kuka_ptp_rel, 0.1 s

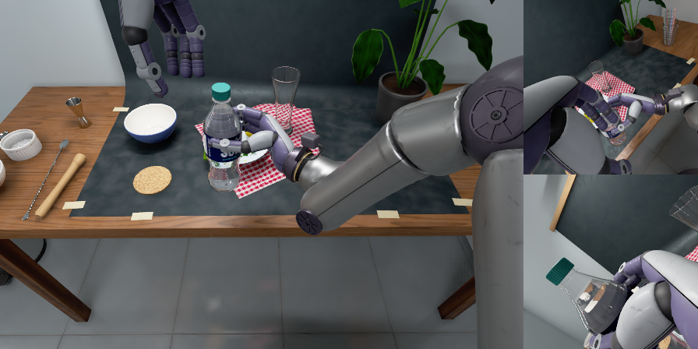R joints -24 45 124 -30 -65 83, 530 126 248, -2 100 0, 100 2 0, 60, tips 17 17 137, 26 93 138, 5 93 138, -16 94 134. L joints -30 7 81 -9 73 15, 416 142 432, -25 -19 -95, -93 32 19, 52, tips 17 -17 137, 26 -85 138, 6 -86 138, -15 -86 134. Camera 74 13 635, 67 5 -74, 7 -100 -1

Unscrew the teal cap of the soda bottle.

R: PTP_REL {A1 1.07, A2 0.13, A3 2.55, A4 -2.29, A5 -1.80, A6 -0.63}
R: GRIP(45.0)
L: PTP_REL {A1 0.87, A2 1.06, A3 -0.76, A4 2.35, A5 -0.16, A6 -7.31}
L: GRIP(51.6)
